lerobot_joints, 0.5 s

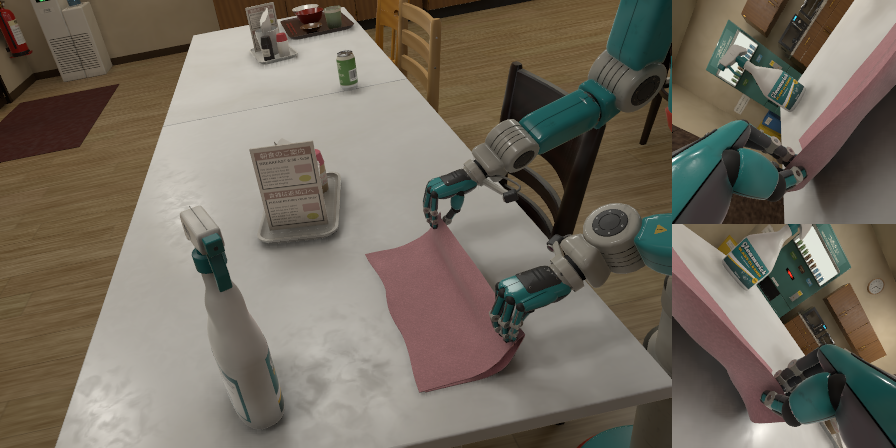R joints -4 21 -12 94 -8 -22 30, 356 -174 55, 41 2 -91, 91 2 41, 0, tips 10 17 82, 13 28 81, 2 27 83, -8 28 81, -18 30 72. L joints 16 25 -58 92 -40 -54 84, 347 69 54, 41 1 -91, -91 -2 -41, 0, tips 10 -18 82, 13 -28 81, 4 -28 82, -8 -29 81, -18 -30 72. Torso joints 362. Camera 541 549 531, -4 -85 -52, -98 14 -15
{"right_j1.pos": -4.1, "right_j2.pos": 20.6, "right_j3.pos": -11.9, "right_j4.pos": 93.6, "right_j5.pos": -7.8, "right_j6.pos": -22.1, "right_j7.pos": 29.9, "right_grip.pos": 1, "right_thumb_x.pos": 10.1, "right_thumb_y.pos": 17.2, "right_thumb_z.pos": 81.6, "right_index_x.pos": 12.9, "right_index_y.pos": 27.8, "right_index_z.pos": 80.7, "right_middle_x.pos": 2.4, "right_middle_y.pos": 27.3, "right_middle_z.pos": 82.7, "right_ring_x.pos": -8.3, "right_ring_y.pos": 28.2, "right_ring_z.pos": 80.6, "right_little_x.pos": -17.9, "right_little_y.pos": 30.4, "right_little_z.pos": 72.1, "left_j1.pos": 16.3, "left_j2.pos": 25.2, "left_j3.pos": -58.5, "left_j4.pos": 92.4, "left_j5.pos": -39.8, "left_j6.pos": -53.7, "left_j7.pos": 84.3, "left_grip.pos": 1, "left_thumb_x.pos": 9.8, "left_thumb_y.pos": -17.7, "left_thumb_z.pos": 81.8, "left_index_x.pos": 13.1, "left_index_y.pos": -27.6, "left_index_z.pos": 80.8, "left_middle_x.pos": 3.7, "left_middle_y.pos": -28.3, "left_middle_z.pos": 81.7, "left_ring_x.pos": -8.3, "left_ring_y.pos": -28.6, "left_ring_z.pos": 80.7, "left_little_x.pos": -17.6, "left_little_y.pos": -30.4, "left_little_z.pos": 72.1, "t1.pos": 362.4}

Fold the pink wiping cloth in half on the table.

{"right_j1.pos": -9.4, "right_j2.pos": 14.5, "right_j3.pos": -7.1, "right_j4.pos": 86.4, "right_j5.pos": -14.5, "right_j6.pos": -9.2, "right_j7.pos": 29.2, "right_grip.pos": 0, "right_thumb_x.pos": 11.0, "right_thumb_y.pos": 29.9, "right_thumb_z.pos": 78.2, "right_index_x.pos": 12.8, "right_index_y.pos": 21.7, "right_index_z.pos": 77.4, "right_middle_x.pos": 3.5, "right_middle_y.pos": 24.7, "right_middle_z.pos": 80.6, "right_ring_x.pos": -8.2, "right_ring_y.pos": 28.8, "right_ring_z.pos": 80.6, "right_little_x.pos": -17.7, "right_little_y.pos": 31.0, "right_little_z.pos": 72.0, "left_j1.pos": 10.5, "left_j2.pos": 23.0, "left_j3.pos": -59.5, "left_j4.pos": 85.3, "left_j5.pos": -53.3, "left_j6.pos": -50.9, "left_j7.pos": 95.5, "left_grip.pos": 0, "left_thumb_x.pos": 10.8, "left_thumb_y.pos": -31.3, "left_thumb_z.pos": 77.6, "left_index_x.pos": 12.6, "left_index_y.pos": -20.7, "left_index_z.pos": 77.9, "left_middle_x.pos": 3.5, "left_middle_y.pos": -26.6, "left_middle_z.pos": 80.8, "left_ring_x.pos": -8.2, "left_ring_y.pos": -28.4, "left_ring_z.pos": 80.6, "left_little_x.pos": -18.3, "left_little_y.pos": -31.0, "left_little_z.pos": 72.0, "t1.pos": 362.4}
